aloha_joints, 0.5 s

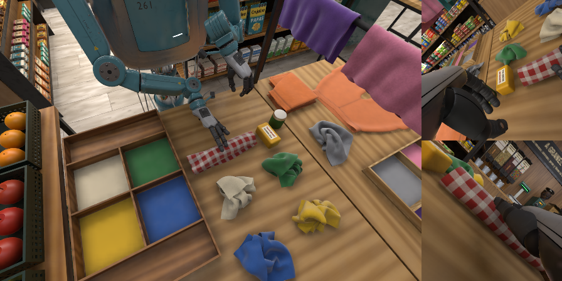R joints 37 0 -88 69 -37 -72 101, 469 54 737, 47 0 -88, 88 0 47, 31, tips 55 104 74, 27 145 95, 5 154 101. L joints 10 18 -35 134 -22 -106 56, 388 188 883, 8 4 -100, -88 -46 -9, 22, tips 15 -28 124, 21 -65 125, 4 -65 126. Torso joints 324. Base. Camera 822 -151 1379, -47 26 -85, 42 91 4
[0.172, 0.310, -0.610, 2.336, -0.389, -1.857, 0.973, 0.23, 0.015, -0.028, 0.124, 0.021, -0.065, 0.125, 0.004, -0.065, 0.126, 0.644, -0.004, -1.537, 1.204, -0.644, -1.258, 1.755, 0.32, 0.055, 0.104, 0.074, 0.027, 0.145, 0.095, 0.005, 0.154, 0.101, 0.324, 0.000, 0.000, 0.000]

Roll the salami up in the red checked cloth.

[0.173, 0.310, -0.609, 2.335, -0.388, -1.857, 0.973, 0.23, 0.015, -0.028, 0.124, 0.021, -0.066, 0.126, 0.004, -0.065, 0.127, 0.648, -0.015, -1.527, 1.175, -0.634, -1.243, 1.760, 0.30, 0.055, 0.104, 0.074, 0.027, 0.142, 0.099, 0.005, 0.152, 0.103, 0.324, 0.000, 0.000, 0.000]
